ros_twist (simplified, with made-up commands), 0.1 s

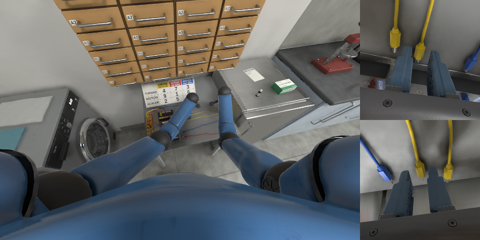R 612 -366 36, 6 -32 -95, 98 20 0, 24. L 541 -37 33, -6 26 -96, -97 -24 0, 24. Base. Camera 97 -3 794, 50 -2 -86, -4 -100 0

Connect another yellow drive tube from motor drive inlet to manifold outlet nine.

right_twist: {linear: {x: 0.002, y: 0.001, z: -0.062}, angular: {x: 0.00, y: 0.00, z: 0.00}}
right_gripper: {position: 0.024}
left_twist: {linear: {x: -0.006, y: -0.004, z: -0.054}, angular: {x: 0.00, y: 0.00, z: 0.00}}
left_gripper: {position: 0.024}
cmd_vel: {linear: {x: 0.000, y: 0.000}, angular: {z: 0.00}}
